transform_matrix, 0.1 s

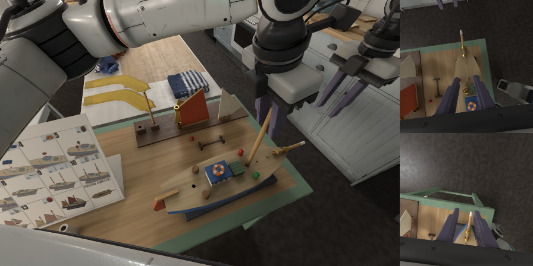R 573 -304 239, 1 1 -100, -85 -52 -1, 36. L 421 -100 293, 14 -23 -96, -86 -51 0, 34. Base. Head 9 51. Camera 145 12 572, 62 10 -77, 16 -99 0
right matrix: 0.521 -0.854 0.006 0.573 -0.854 -0.520 0.008 -0.304 -0.004 -0.009 -1.000 0.239; gripper: 0.036
left matrix: 0.494 -0.859 0.138 0.421 -0.827 -0.512 -0.233 -0.100 0.271 0.001 -0.963 0.293; gripper: 0.034
base: 0.000 0.000 0.000
head: 0.164 0.885

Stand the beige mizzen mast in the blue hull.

right matrix: 0.521 -0.854 0.006 0.573 -0.854 -0.521 0.009 -0.304 -0.005 -0.010 -1.000 0.239
left matrix: 0.493 -0.859 0.138 0.412 -0.827 -0.512 -0.233 -0.084 0.271 0.001 -0.963 0.301
